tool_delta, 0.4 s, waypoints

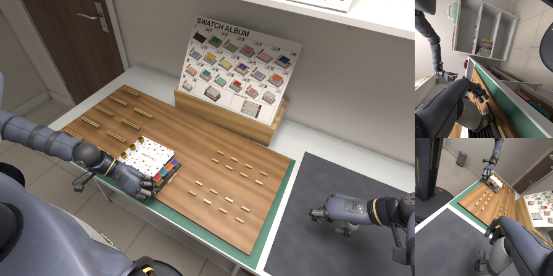R 349 633 233, 0 100 0, -88 0 48, 17, tips 17 24 107, 17 69 107, 6 43 74, -10 40 66, -22 39 60. L -174 713 384, 51 79 33, -65 11 75, 29, tips 15 -24 124, 24 -69 126, 6 -69 125, -10 -40 66, -22 -39 60. Base. Camera 748, 3 76 65, 100 -3 0

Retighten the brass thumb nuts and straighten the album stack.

R500500500500500500501t500499500i500500500m500500499r500500499l501500499 L500496479500502494495t500499500i500502499m500502500r499500500l500500500
